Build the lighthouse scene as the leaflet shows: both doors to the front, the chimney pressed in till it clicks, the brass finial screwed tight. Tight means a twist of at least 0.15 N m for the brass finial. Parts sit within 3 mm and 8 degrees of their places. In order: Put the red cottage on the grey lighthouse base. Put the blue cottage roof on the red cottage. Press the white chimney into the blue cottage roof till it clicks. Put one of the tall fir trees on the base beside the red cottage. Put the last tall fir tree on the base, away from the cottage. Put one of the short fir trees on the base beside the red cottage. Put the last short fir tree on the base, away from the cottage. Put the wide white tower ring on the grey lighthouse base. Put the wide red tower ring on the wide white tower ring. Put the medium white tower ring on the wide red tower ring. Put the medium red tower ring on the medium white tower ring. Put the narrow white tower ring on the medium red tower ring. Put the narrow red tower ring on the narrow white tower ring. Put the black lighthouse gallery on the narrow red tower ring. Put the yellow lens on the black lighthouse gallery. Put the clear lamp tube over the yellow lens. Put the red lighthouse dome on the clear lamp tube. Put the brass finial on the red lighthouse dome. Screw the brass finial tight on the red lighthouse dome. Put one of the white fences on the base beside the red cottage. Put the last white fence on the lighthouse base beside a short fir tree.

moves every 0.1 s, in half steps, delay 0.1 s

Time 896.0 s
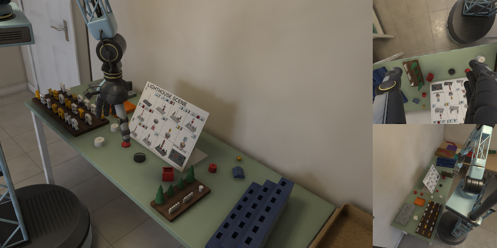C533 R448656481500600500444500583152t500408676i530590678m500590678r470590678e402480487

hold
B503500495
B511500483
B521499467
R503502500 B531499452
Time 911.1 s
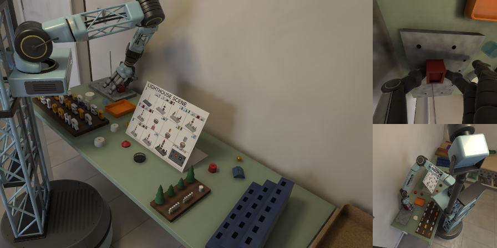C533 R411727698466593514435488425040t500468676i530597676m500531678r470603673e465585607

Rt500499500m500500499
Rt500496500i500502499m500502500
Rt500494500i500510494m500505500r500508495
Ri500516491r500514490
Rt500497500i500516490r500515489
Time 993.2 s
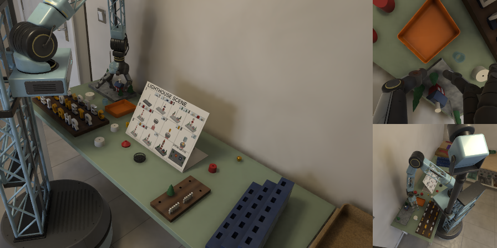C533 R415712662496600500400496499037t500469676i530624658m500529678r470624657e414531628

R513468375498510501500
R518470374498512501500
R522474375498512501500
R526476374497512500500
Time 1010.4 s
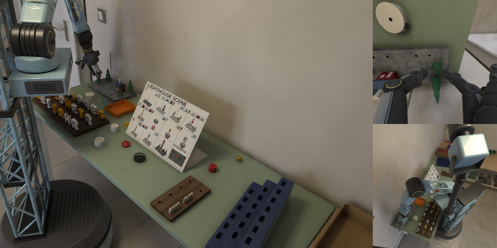C533 R368716714514597522432494573033t500471675i530625657m500527678r470623658e349542656

Re514498498
Re516498500
Re517498498
Re516498500
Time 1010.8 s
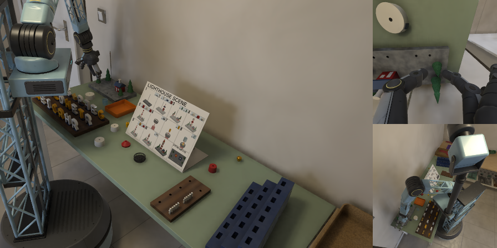C533 R368716714514597522432494573033t500471675i530625657m500527678r470623658e352542656

Re518498500
Re521498500
Re523500499
Re527500498
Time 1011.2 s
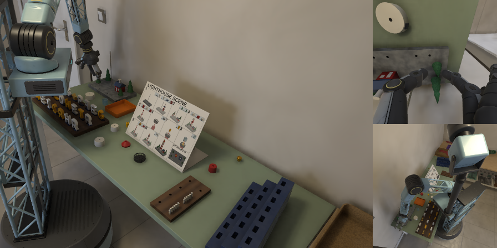C533 R368716714514597522432494573033t500471675i530625657m500527678r470623658e356542656

Re531500499
Re534500500
Re538502499
R499500498e543504497
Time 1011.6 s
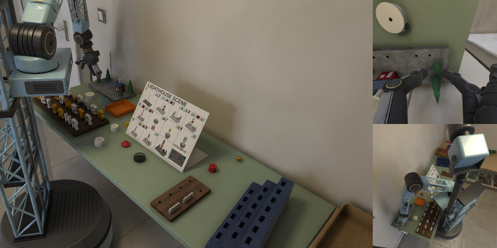C533 R368716714514597522432494573033t500471675i530625657m500527678r470623658e363542655

Re547504496
Rt500498500m500501500e547504496
R500494487503510497500t500495500m500505500e502494496
R498488473508524493500t500492500m500508500e445482495
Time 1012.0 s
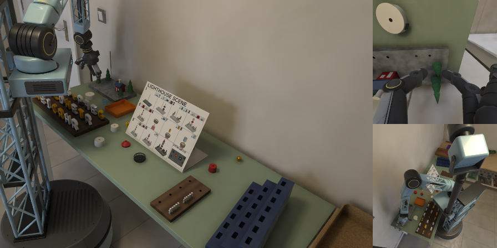C533 R368716713516596522434494575035t500470675i530625657m500528678r470623658e369542655

R492484467509534492500t500489500m500511500e418478494
R493488474509544489500t500488500m500511500e419490498
R500494484506548489500t500488500m500512500e437502504
R498496486504540489500t500491500e461506504
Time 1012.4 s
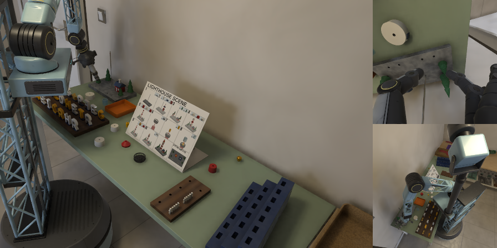C533 R368714708528594521458492590060t500458676i530625657m500541678r470623658e354539654

R498496486502528493500e479504503
R499498490502514496500
hold
hold
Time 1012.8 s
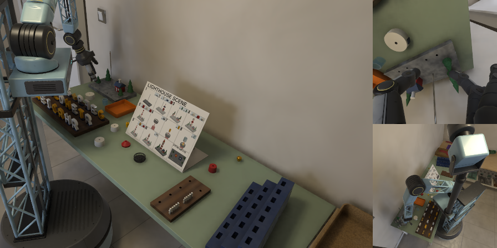C533 R368713706534592519470492595070t500452676i530625657m500546678r470623658e351540654

hold
hold
hold
R499500498
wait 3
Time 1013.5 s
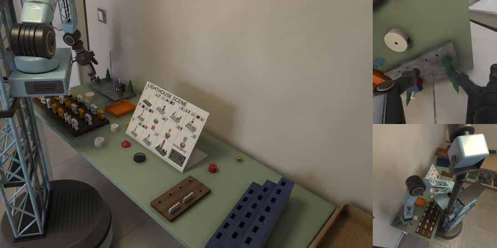C533 R368713706534592519469492595070t500452676i530625657m500546678r470623658e351540654

R497484487502500499500
R496472471503500495500
R492478448505500493500
R491500428505500493500
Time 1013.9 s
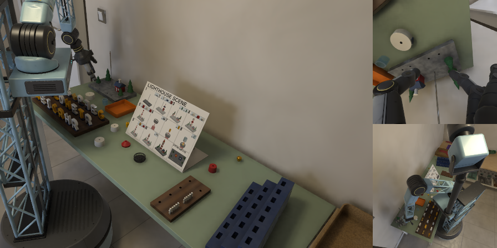C533 R367710700536591521469491595070t500452676i530625657m500546678r470623658e346536651

R490522416503500495500
R492536412502500493500
R494548423
R493552443502500496500
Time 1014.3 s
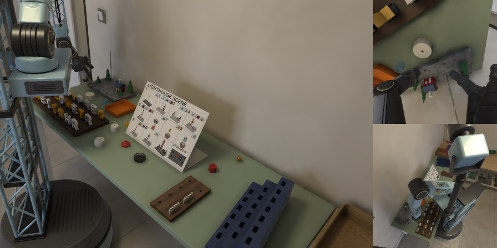C533 R366716683540589523469490594070t500452676i530625657m500546678r470623658e341539653

R497546466
R498534483
R500518494
hold
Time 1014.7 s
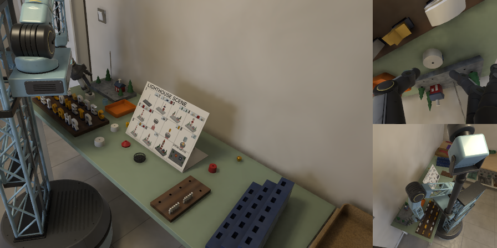C533 R365724678541588523468490594070t500452676i530625657m500546678r470623658e342546658

hold
hold
R502512499
R502526499
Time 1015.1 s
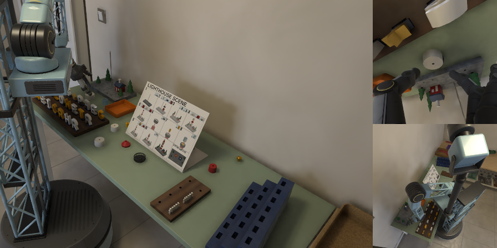C533 R365724678541588523469490594070t500452676i530625657m500546678r470623658e342547658

R502536499
R502536499t500502500m500498500e503536519
R502530499e503530516
R500522500t500505500i500496504m500493499r500499501e502522511
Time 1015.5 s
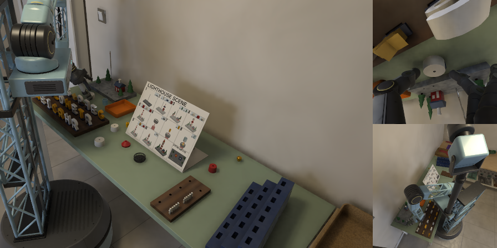C533 R365732678541588523469490594069t500453676i530625657m500545678r470623658e343554662

R500512500t500503500i500500501m500497500r500501498e504514507
R500506497t500505500m500495500e503506503
Rt500505500i500501499m500495500e500500500
Ri500501499m500495500
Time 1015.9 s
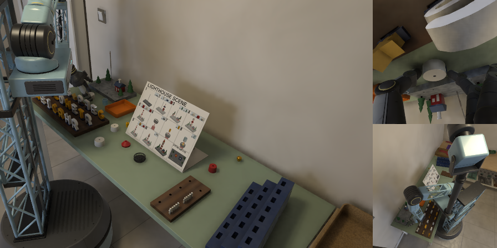C533 R365734678541588523468490594059t500457676i530623658m500540678r470620661e343556663

Rt500505500m500501500
Rt500501500m500498500
Rt500503500i500499500m500493499r500504497
Rt500505499i500496504m500487498r500499501
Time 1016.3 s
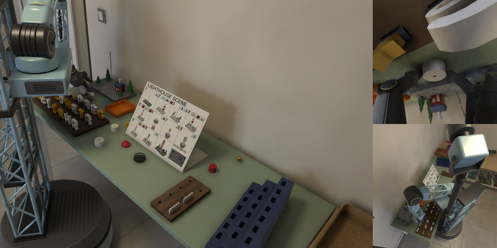C533 R365734678541588523468490594056t500460676i530622659m500539678r470620661e343556663

R500496500500498500500t500507498i500492506m500487497r500495504
R501474502500496500500t500509498i500492506m500487497r500491507
R503448503500490500500i500492506r500491507
R509422508500468500500i500492505r500493505e523422459
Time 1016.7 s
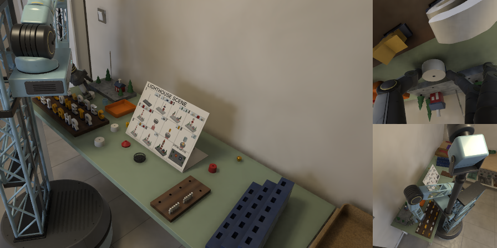C533 R365728679540588525465490593054t500460676i530613667m500537678r470613667e344551660

R516404512500448500500i500492505r500495504e545406445
R522400516500434500500e568400435
R524404519501430502500i500493504e582406429
R523414520501436502500e583418428
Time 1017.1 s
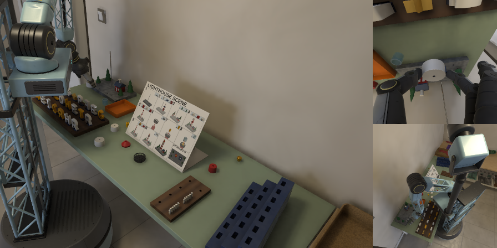C533 R369708682525588539429490569054t500460676i530605672m500537678r470607671e356531648

R521422521500444500500
R520432520500452500500i500496502
R517446517501462502500e589458441
R515458514500472503500e596474449
